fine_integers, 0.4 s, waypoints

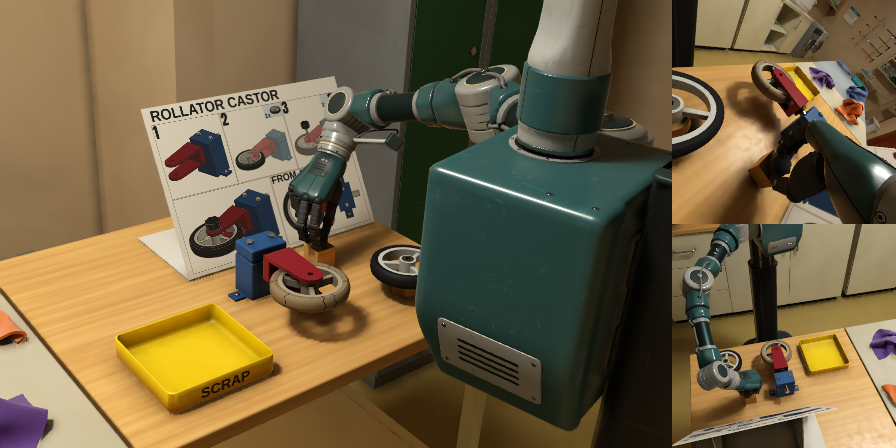R 591 -342 887, 2 1 -100, -14 99 1, 26, tips 16 27 124, 24 68 125, 6 67 125, -10 43 56, -22 42 51. Base. Camera -225 675 1538, 55 -71 -44, -78 -63 5
59125,-34169,88694,-2152,31177,205,2603,1578,2674,12399,2364,6831,12497,608,6724,12474,-1011,4264,5596,-2172,4185,5053,0,0,0

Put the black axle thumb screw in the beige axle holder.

59049,-34122,89568,-2153,31171,204,3047,1577,2360,12407,2341,7128,12483,600,7007,12456,-1065,4221,5649,-2130,4187,5047,-5,3,0
